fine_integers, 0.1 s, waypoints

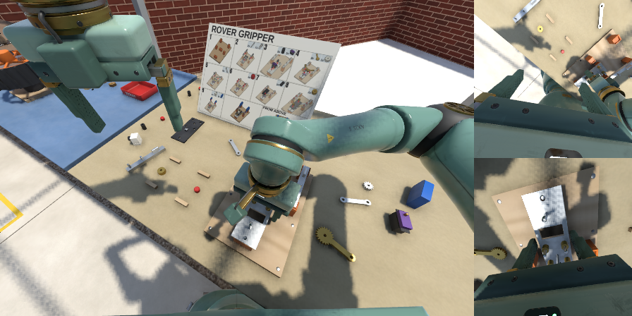R 336 -58 51, 0 0 -100, 50 87 0, 65. L 386 144 265, 0 0 -100, 0 -100 0, 110. Base. Camera 183 -2 431, 62 -1 -78, -2 -100 0
33585,-5777,5092,-8074,-30320,27,6476,38624,14398,26532,31409,12,-9,11000,0,0,0

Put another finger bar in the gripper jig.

33690,-5681,6702,-8040,-30428,29,6476,38631,14381,26533,31410,12,1,11000,30,-13,5
